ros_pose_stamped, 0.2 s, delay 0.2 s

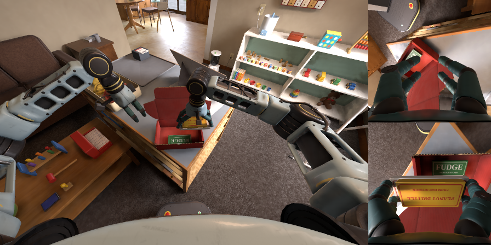R 466 -68 966, 2 -1 -100, 0 100 -1, 112, tips 19 -76 125, 19 75 125, -19 75 126, -19 -75 125. L 475 175 1034, 2 -20 -98, 77 63 -11, 33, tips 19 24 131, 19 -25 131, -19 -26 131, -19 26 131. Base. Head -3 53. Camera 129 -3 1418, 60 -3 -80, -5 -100 0
right_pose: {position: {x: 0.4660, y: -0.0684, z: 0.9660}, orientation: {x: 0.001, y: 1.000, z: -0.003, w: 0.010}}
right_gripper: {position: 0.1117}
right_thumb: {thumb_x: 0.0185, thumb_y: -0.0757, thumb_z: 0.1247}
right_index: {index_x: 0.0186, index_y: 0.0752, index_z: 0.1255}
right_middle: {middle_x: -0.0186, middle_y: 0.0752, middle_z: 0.1257}
right_ring: {ring_x: -0.0186, ring_y: -0.0755, ring_z: 0.1250}
left_pose: {position: {x: 0.4754, y: 0.1753, z: 1.0342}, orientation: {x: 0.422, y: 0.901, z: -0.086, w: 0.050}}
left_gripper: {position: 0.0335}
left_thumb: {thumb_x: 0.0185, thumb_y: 0.0244, thumb_z: 0.1310}
left_index: {index_x: 0.0186, index_y: -0.0253, index_z: 0.1310}
left_middle: {middle_x: -0.0186, middle_y: -0.0258, middle_z: 0.1311}
left_ring: {ring_x: -0.0186, ring_y: 0.0256, ring_z: 0.1310}
base: {forward: 0.0000, left: 0.0000, turn_left: 0.000}
head: {pan: -0.051, tilt: 0.919}

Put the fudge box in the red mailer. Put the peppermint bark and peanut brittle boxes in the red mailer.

right_pose: {position: {x: 0.5010, y: -0.0074, z: 0.9421}, orientation: {x: 0.002, y: 1.000, z: 0.002, w: 0.029}}
right_thumb: {thumb_x: 0.0185, thumb_y: -0.0647, thumb_z: 0.1294}
right_index: {index_x: 0.0186, index_y: 0.0552, index_z: 0.1325}
right_middle: {middle_x: -0.0186, middle_y: 0.0573, middle_z: 0.1326}
right_ring: {ring_x: -0.0186, ring_y: -0.0531, ring_z: 0.1327}
left_pose: {position: {x: 0.5072, y: 0.1965, z: 1.0678}, orientation: {x: 0.554, y: 0.822, z: -0.112, w: 0.066}}
left_gripper: {position: 0.0321}
left_thumb: {thumb_x: 0.0185, thumb_y: 0.0240, thumb_z: 0.1315}
left_index: {index_x: 0.0186, index_y: -0.0245, index_z: 0.1315}
left_middle: {middle_x: -0.0186, middle_y: -0.0245, middle_z: 0.1316}
left_ring: {ring_x: -0.0186, ring_y: 0.0238, ring_z: 0.1315}
base: {forward: 0.0001, left: 0.0001, turn_left: 0.000}
